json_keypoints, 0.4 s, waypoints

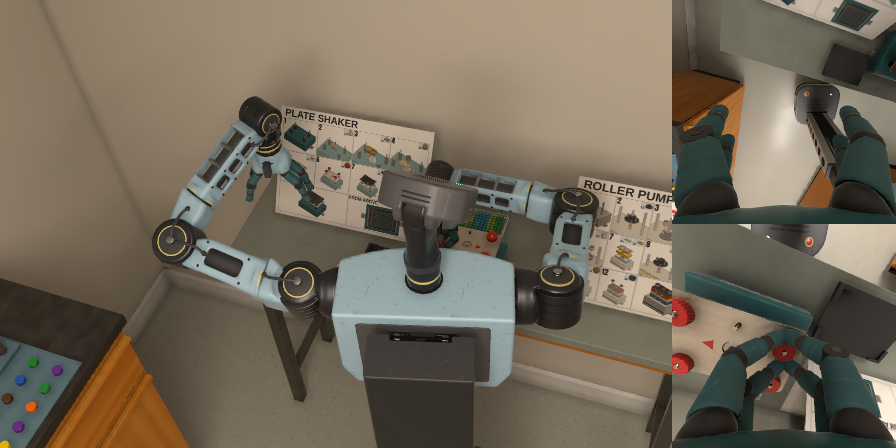R 436 -2 102, 0 0 -100, -8 100 0, 0, tips 19 -5 130, 19 6 131, -19 5 131, -19 -6 131. L 379 347 344, 0 0 -100, 0 -100 0, 112, tips 19 66 131, 19 -66 131, -19 -66 131, -19 66 131. Base. Camera -830 -96 1638, 64 17 -75, 12 -98 -12
{"right": {"points": [435.8, -1.7, 222.4, 436.6, -12.0, 102.5, 434.9, 7.9, 102.4], "thumb": [18.7, -4.7, 130.4], "index": [18.6, 6.2, 130.8], "middle": [-18.6, 5.5, 130.7], "ring": [-18.6, -5.7, 130.7]}, "left": {"points": [379.2, 347.4, 464.4, 379.0, 281.4, 344.5, 379.0, 413.1, 344.4], "thumb": [18.6, 66.1, 131.0], "index": [18.6, -66.1, 131.0], "middle": [-18.6, -66.1, 131.0], "ring": [-18.6, 66.1, 131.0]}, "base": [0.0, 0.0, 0.000]}

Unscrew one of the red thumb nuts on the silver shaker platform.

{"right": {"points": [435.8, -1.0, 222.6, 436.8, -11.3, 102.6, 434.4, 8.5, 102.6], "thumb": [19.0, 22.6, 111.4], "index": [18.6, -33.5, 97.6], "middle": [-18.6, -34.0, 97.4], "ring": [-18.6, 32.9, 98.2]}, "left": {"points": [379.3, 347.2, 464.5, 379.0, 281.4, 344.5, 379.0, 413.1, 344.5]}}
